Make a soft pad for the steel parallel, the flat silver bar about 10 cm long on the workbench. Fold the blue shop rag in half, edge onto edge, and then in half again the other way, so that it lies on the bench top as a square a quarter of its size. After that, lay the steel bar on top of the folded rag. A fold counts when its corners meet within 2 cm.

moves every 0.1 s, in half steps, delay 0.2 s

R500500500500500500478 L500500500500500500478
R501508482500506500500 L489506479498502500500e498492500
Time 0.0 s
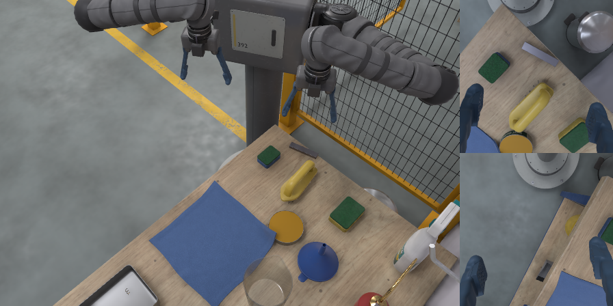C555 R472711462500600500598500479124e394667486 L547721431500600500598500480124e624688426

R504522456500514500460 L473516445496504502460e488490495
R505536432500522500466 L458526418494506502460
R506542420500526500473 L453532404494508502460
R506548418500528500500 L451538402492508502460
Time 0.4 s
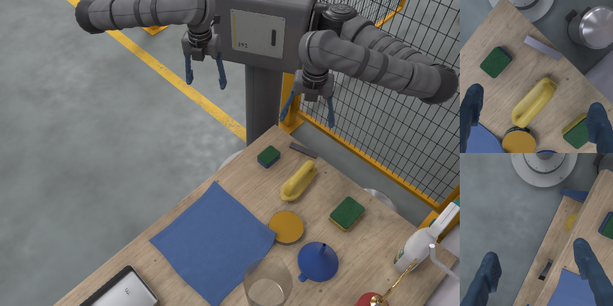C555 R472714456500600500596500472081e396668483 L543724424499600499598500478111e622687425

R506550418498528500481 L451540402490508502463
R506556418498528500500 L451544402490508502500
R504560418498528500488 L451546400490508502460
R506564418498528500500 L451550400490510504460e457530478
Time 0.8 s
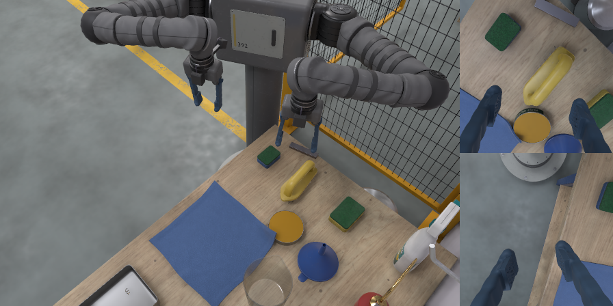C555 R473723441500600501590500456046e400673477 L534731406498600494596500473084e615688421

R506568418498526500492 L451554400490510504460e455530478
R506570418498526500500 L451556400490508504483e453526480
R506574418498526500500 L451558400490508502484e451512482
R506578418498528500500 L449560400490508502500e449510482
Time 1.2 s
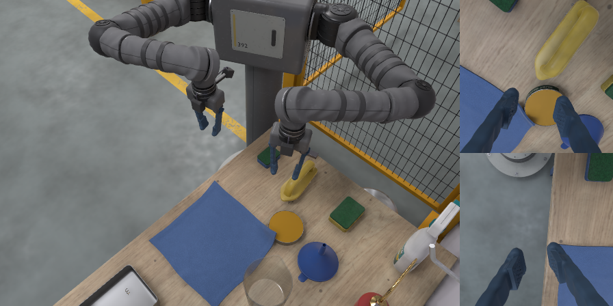C555 R474737424500600501580501440028e405680471 L525741386496599490595500467033e607693417

R506580418498528500500 L449562400490508504500
R506584420498526500500 L451564404490508504500
R506584424498524498500e537560472 L454566410492508504500e443526487
R505582434498522500500e537562476 L458564420492508502500e445520489
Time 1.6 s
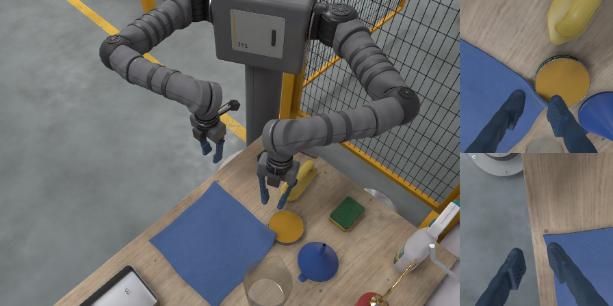C555 R475751410500600501569501427028e412689464 L516752369494599486593500463028e597696414

R505578440498520500500 L462562428492506502500
R504560456498516500500 L473548445
R503534476 L487528471496502502500
hold
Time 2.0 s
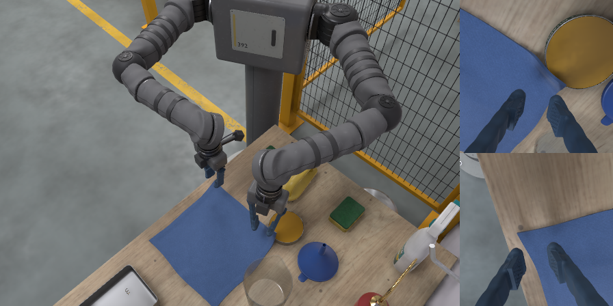C555 R476764400500600501560501420028e419699460 L510762357493598483591500460028e587699412

hold
hold
R500504496 L494504498
R495524476 L475526487498498502500
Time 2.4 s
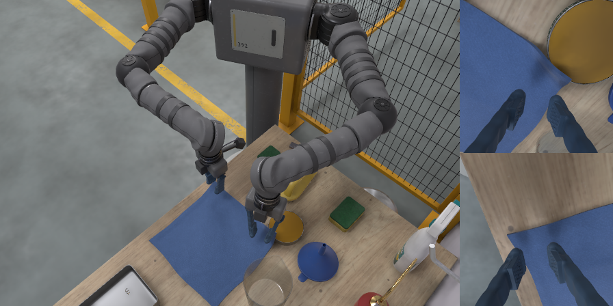C555 R476764399500600500559500420028e419700460 L510763357492598482591500459028e586700412

R490546456 L457552476496496502500
R484560453 L453566472
R478556463 L463562474496496500500
R475540473 L473540475498498500500
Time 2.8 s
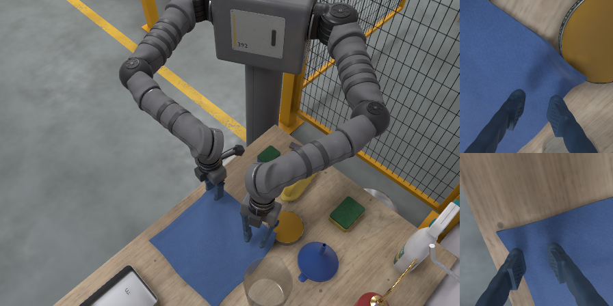C555 R474772393500600501559501420028e423703458 L503771353492598481592500461028e579704411

R471522473 L475522477
R464512468498500500497 L473506473
R458512464 L467508470
R456512462 L464508468e440482503
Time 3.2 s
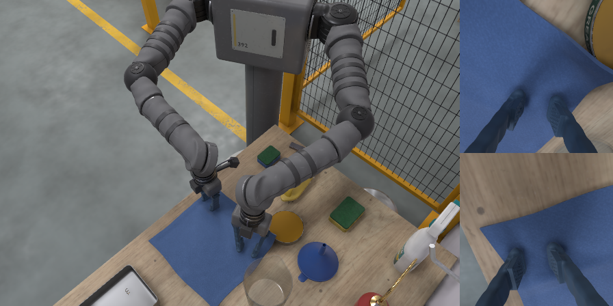C555 R469775388501600500560500420027e424705458 L498775349492598480592500461028e571707412

R460510466500500502490 L467504470e440462503
R471492475500500502505 L479488477e458450502
R486472491500500502510 L493468488e486448501
R501454522 L524450509e540448494
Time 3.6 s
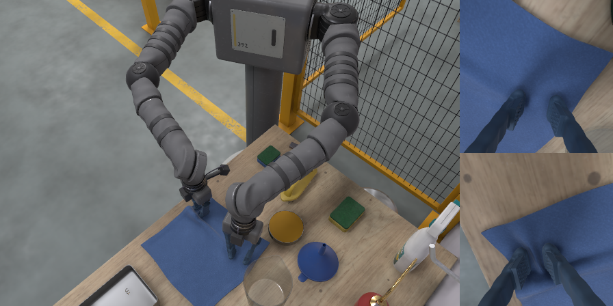C555 R464774383500600501560500420016e426704457 L493774345492598481592500461028e561701412

R516448551 L551446530
R523460569 L572460541
R525478571 L570480545500502500500
R518492551 L550492532
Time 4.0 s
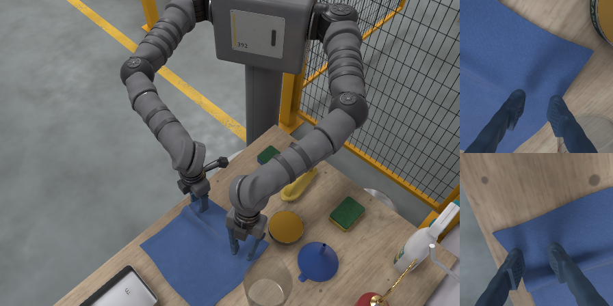C555 R466766391500600500560500420026e420699459 L502765349492597479592500461028e572693411

hold
hold
hold
hold
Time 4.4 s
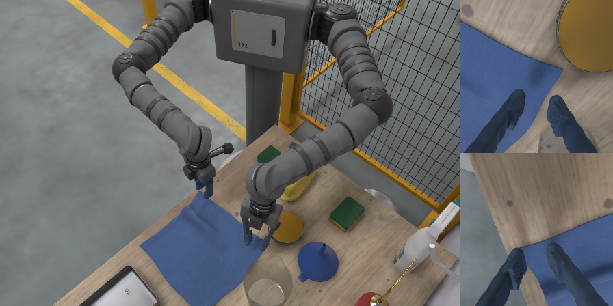C555 R468766396500600500559500420026e416699461 L506765352491597479592500461028e581691412

hold
hold
R490520494500488500500e498518502 L502522504504498498500
R479540489500478500500 L504542506508496498500
R477558487500480500500 L504558506508496498500
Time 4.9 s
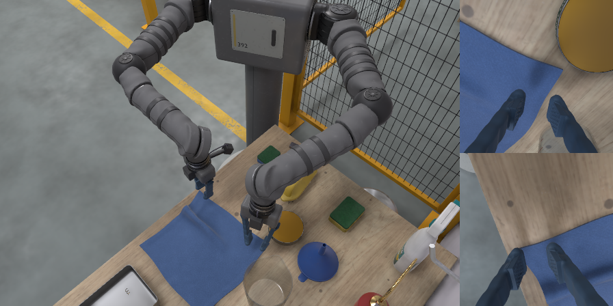C555 R467767395500600500563500422026e416699461 L507767352492598481592500461028e580691411

R486556491500488500500 L502556502
R494538496 L502538502
R498518498500498500491 L500518500500500500490
R500514496500500500500 L498508502
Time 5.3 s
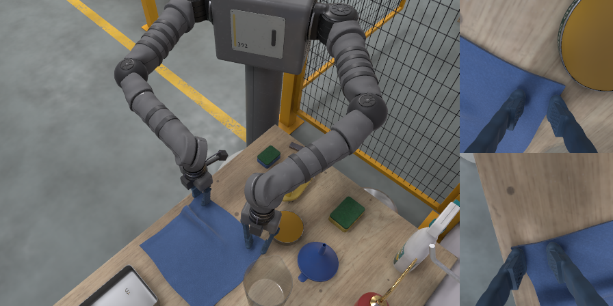C555 R464775394500600500568500427026e416704461 L507775353493598483593500463028e578696411

R504514494500500500490 L492510502500500500490
R506516492500500500490 L488510505
R508514492500500500492 L488510505500500500491
R506514492500500500494 L490510504500500500491
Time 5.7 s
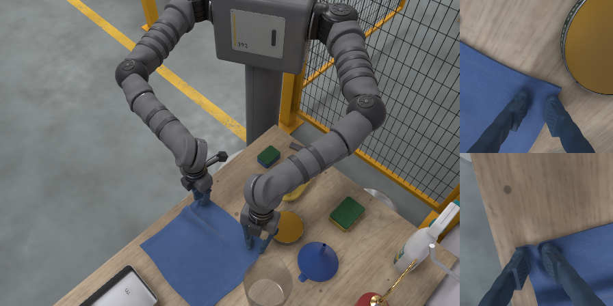C555 R465775393500600500568500427012e417704461 L506775353493598483593500463018e578696411

R504512496 L492508502
R504514498 L494508502500500500495
hold
hold
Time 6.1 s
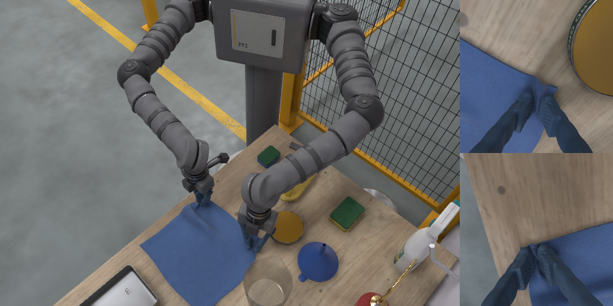C555 R466775392500600500568499427005e418705460 L504775354493598483593500462003e577697411

R502476502 L502472502
R502440504 L504436506
R506406508 L508402510500498500500
R509390516 L511390516500498500500
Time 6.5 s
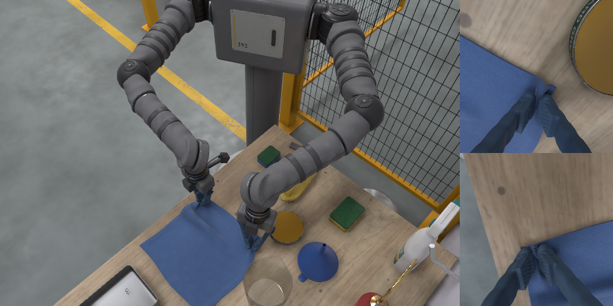C555 R466769392500600500568500427004e418702460 L505769354493598483593500462003e578694411

R513388519e496436504 L519388521496496502500
R517388525e498436506 L525386529492494504500
R520386531e500436506 L530384535490492506500
R522384533 L530384537490492506500
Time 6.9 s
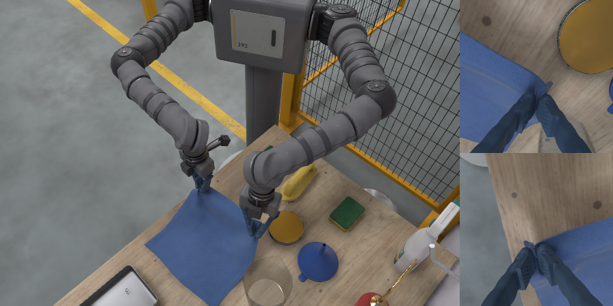C555 R469749396500600499568499427004e417690461 L508749358491597479594501465003e585682413

R520382533 L528382537490492506500
R520380531 L526378537490492504500
R519380529 L524378533490492506500
R517382525 L521382529490492506500
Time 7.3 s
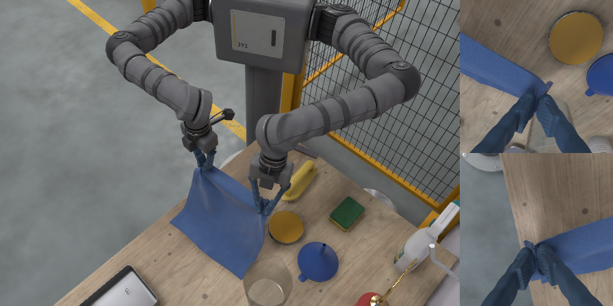C555 R472731401500600499568499427004e417677463 L513730364489596473595502469003e595672417

R511386518e525430513 L515386519486488509500
R502400506 L504398506482486511500
R487454487 L487452487486490509500
R475514471 L474512469492494504500
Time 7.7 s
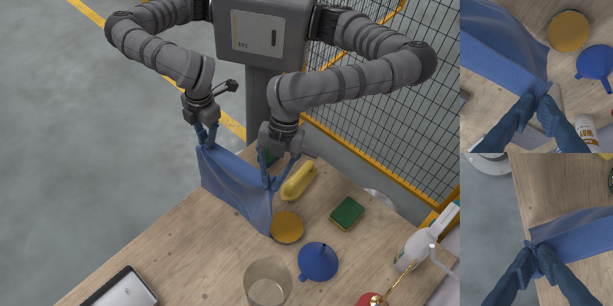C555 R474708404500600499568499427004e421664466 L515707368485592463597506476003e601662422

R464562458 L464562456e467540474
R458582450 L458582450
R455588446 L455588446
R451592440 L449592440498500502500
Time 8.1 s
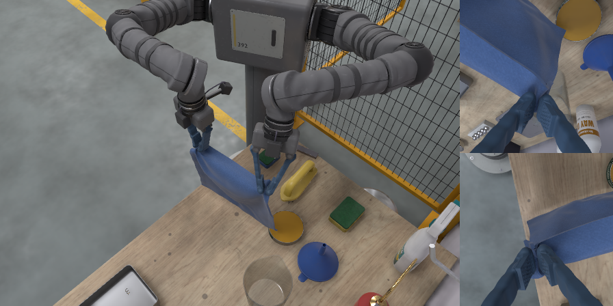C555 R468718397500600500568500427004e421668464 L509717360485591461597506477003e596667419

R445594433 L445592435
R441592429 L441592429
R438590427 L438588427500500500500
R438586427 L438588427500502498500
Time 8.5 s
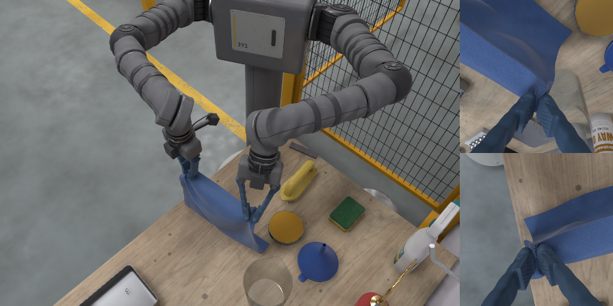C555 R459733386501600501568500427004e422677461 L501732350485591461597506477003e584676414

R441584431 L439584429502504498500
R447580436 L445580435504504496500
R464580458 L458580450510508494500
R487580483 L477580473514510489500
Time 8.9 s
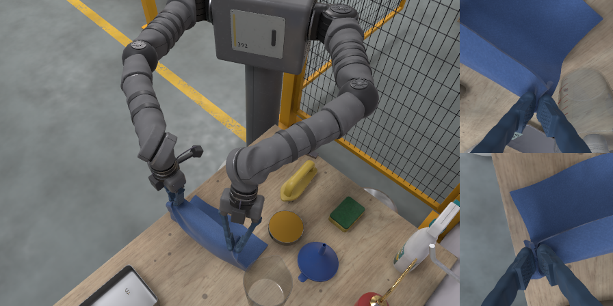C555 R448748374501600501568500427004e431687455 L490747337486592464597505476003e565686412

R517572519e462544510 L506574510516514489500
R540560548e433538521 L534564542518514489500
R553548564 L551552560518512489500
R553540564 L551544562516510491500
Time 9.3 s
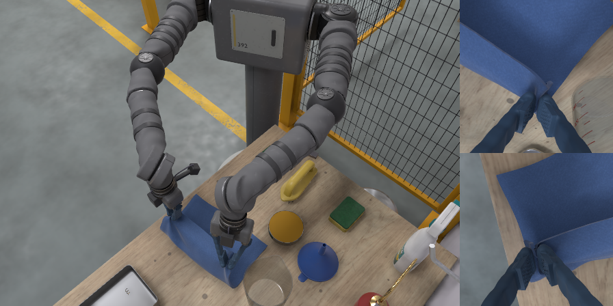C555 R451762377500600500568500427004e428695456 L490762338490596475595501468003e555693413

R534526542 L534530542512508493500
R517512521 L517514521506504498500
R506502506
L500500500
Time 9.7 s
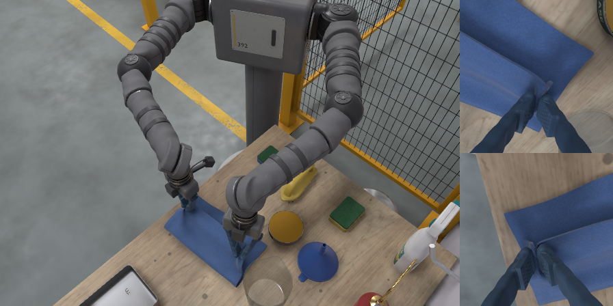C555 R457767384500600499568500427004e420698459 L496767345492598481593500464003e564694412

hold
R500500500
hold
R502502502 L502500502
R514506509 L517504511502500498500
R527512517500496500500 L531510521504498498500
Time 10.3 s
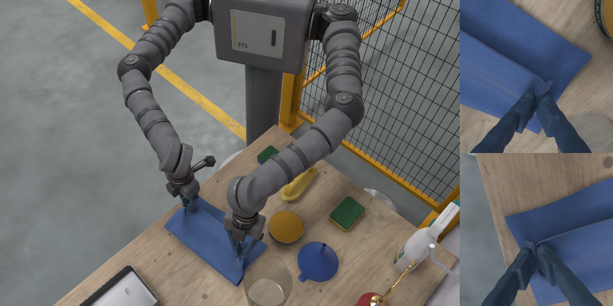C555 R457767384500600500568500427004e420698459 L496767345492598481593500464003e564694412

R533520522 L541518526
R533526522 L539526526504498500500
R527532517502498500500 L531530521
R521530511 L521532515
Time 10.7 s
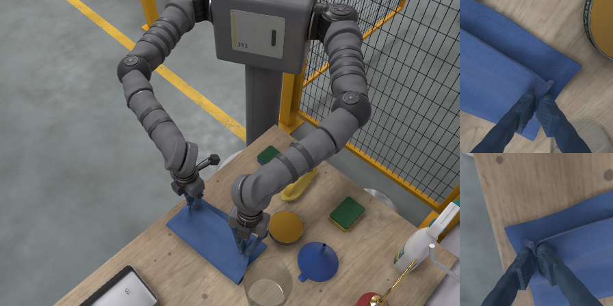C555 R461769387500600500569500428004e420700459 L501769349493598482594500465003e572694411

R510522508 L512522507
R504510504500500500522 L504512504500500498523
hold
hold
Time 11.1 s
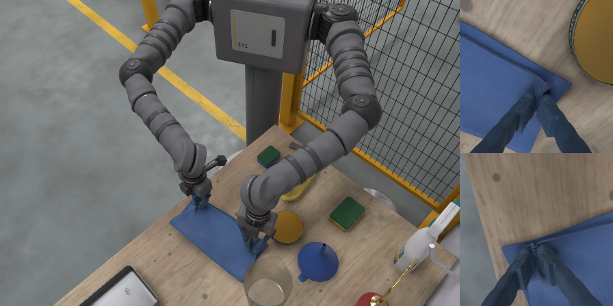C555 R464774389500600500570500429004e421702459 L505773351493598483594500466003e575696411

hold
hold
hold
hold
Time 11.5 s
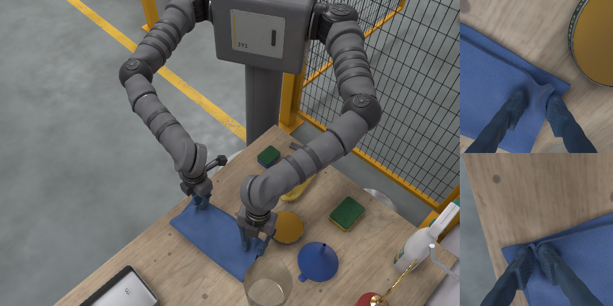C555 R465774389500600500570500429025e420702459 L505773351494598483594500466026e575696411

hold
R498480500498498500500 L502470502502496500500
R496456498498496502504 L506440506504490500504
R486432499496494504500 L519414519506478500500
R474426499496490504505 L534412536510470500510e538452506
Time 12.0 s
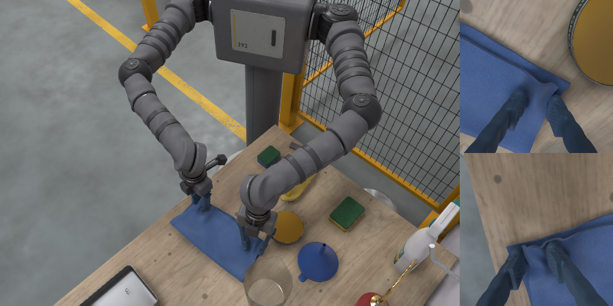C555 R464771389500600499571500429026e420700459 L505769351494599484595500468026e575693411

R452434500492486506500 L549420556512464499500
R440450501492482508500e459470524 L557430571512462499505
R452472500494486506500 L564440581512462499500
R474488499 L568448585514462499503
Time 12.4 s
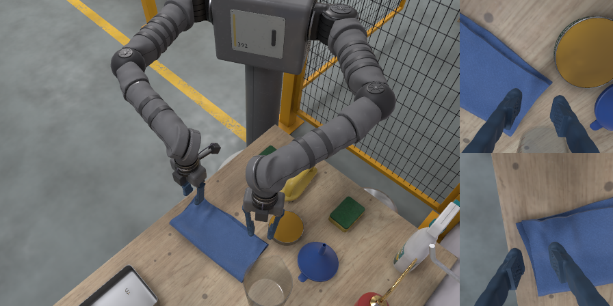C555 R457759389496600495576500435031e415692462 L513754360497599488599501488040e585685413

L570456589514462499500
L570464591514464499500
L573472593512466499500
L568482587512470499500
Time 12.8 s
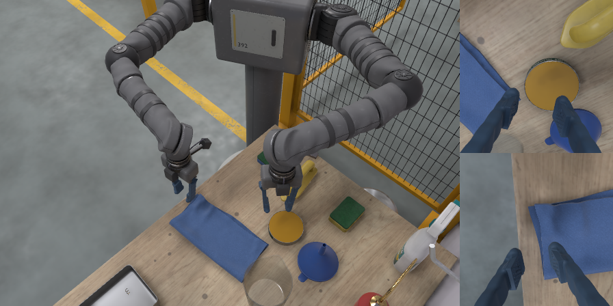C555 R454757389495600494578500438031e413692463 L526745378499600495599502514043e600680417

L549490562510480498500
L524496531506490498500
hold
hold
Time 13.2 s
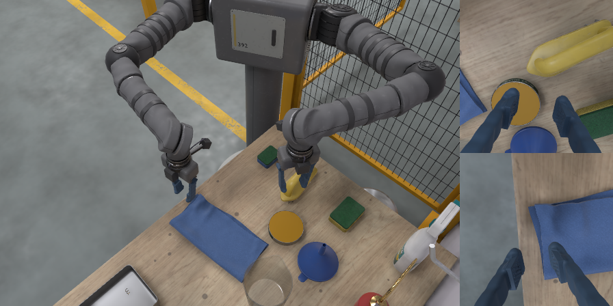C555 R454758389495600494578500437031e413692463 L534743387500600499597500525043e611679421

hold
R507526486498496502500
R513550471496492502500
R514570467
R513570469498494502500
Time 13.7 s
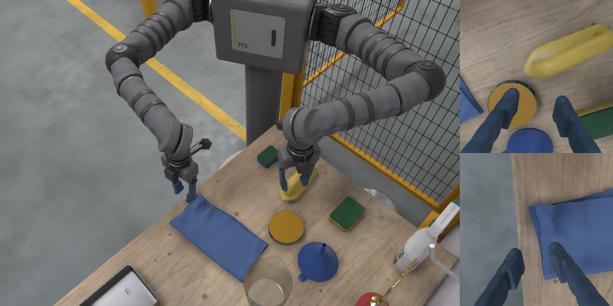C555 R455761387495600493579500439031e415694462 L534743387500600500597500525043e611679421

R509564478
R507554482
R504534490
R502518496498500500490
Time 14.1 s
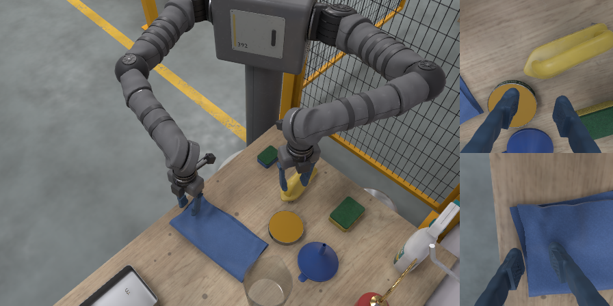C555 R457773382494600493581501441031e420700459 L534743387500600500597500525043e611679421

R504510496
R508510494500500500490
R512512491
R512512491
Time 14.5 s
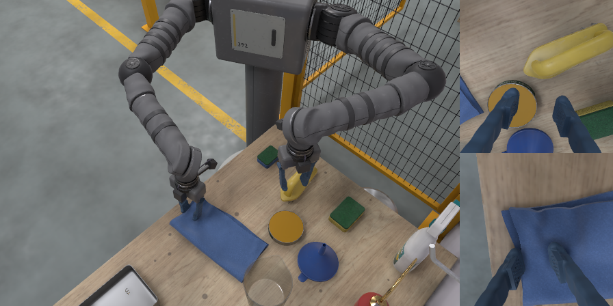C555 R457774381494599492581500441030e421701459 L534743387500600500597500525043e611679421

R510512494500500500490
R510512496500500500490
R504510498500500502495
R502510500500500502495
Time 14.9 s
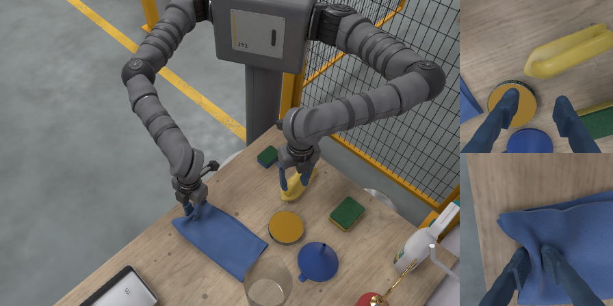C555 R459774379495600492581499441010e423702458 L534743387500600500597500525043e611679421

hold
hold
R500510502502500500500
R502504500 L500500504500498500500
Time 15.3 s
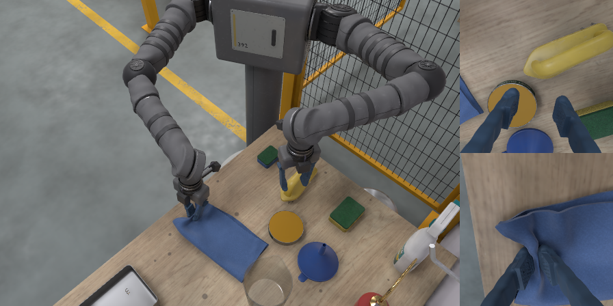C555 R460774379494599491581500441006e424702458 L534743387500600500597500525043e611679421

R506476496 L503502530500484500500
R512442489 L507502560500470500500
R523412479498500498500 L510504584500460500500
R535402470496500496500 L512506592500456500500
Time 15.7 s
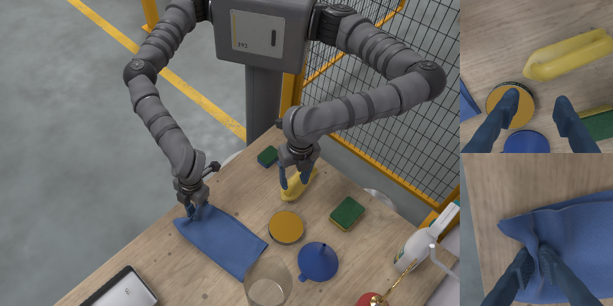C555 R461769378494600492581500441006e425699457 L535744394500600500593500536043e613679421

R552414455494498490500 L514510593500454500500
R569430441489498482500e557484481 L519512595502454500500
R581454430483498475500e551508484 L521514597502456500500
R585478426476498469500 L525518597502456502500
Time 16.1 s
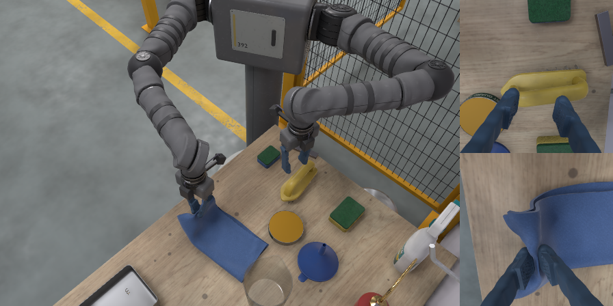C555 R469755371500599489581494442006e434692454 L537745409500600499582500558043e619682424

R585510428474498467500 L527528595502458500500
R581536430476498469490 L530536591502460500500
R571558435483498479500 L530546581502466500500
R561566443489498488500 L527552571502470500500
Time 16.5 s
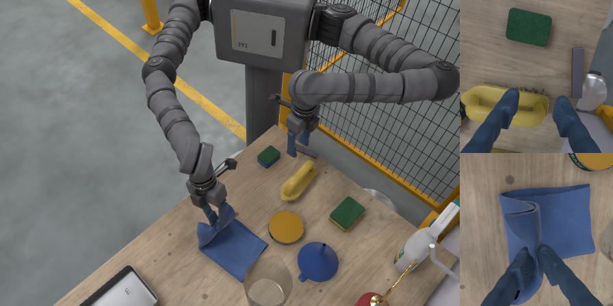C555 R484754358518595476579471445005e442698452 L542749426500600499564500577043e625686427

R548564458 L527558561502476500500
R531558472 L522556551502480500500
R515540485 L514538531
R506520494498500500539 L507518514502494500500
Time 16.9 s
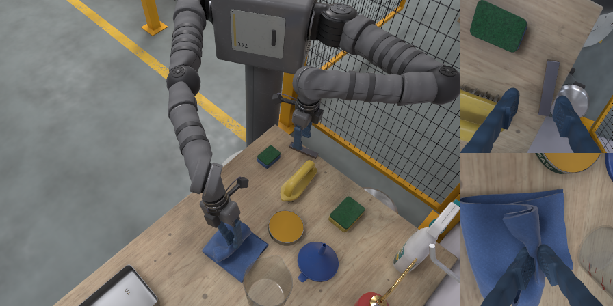C555 R493766350523593473577465447005e462703450 L547760438500600500549500587043e630692430

hold
hold
R500500500 L500500500500500500500
hold
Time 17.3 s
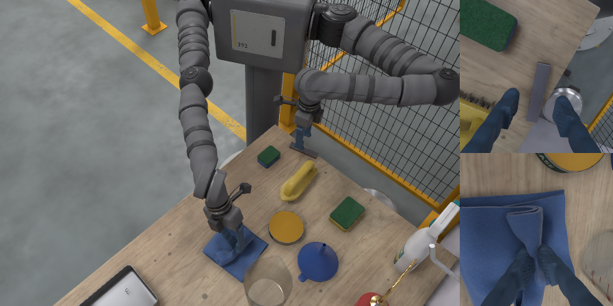C555 R493768350523593472577465447008e466704450 L548762439500600501548499588043e630694430

hold
R502500498500500498495
R517496487496502492500
R535488476489500484490
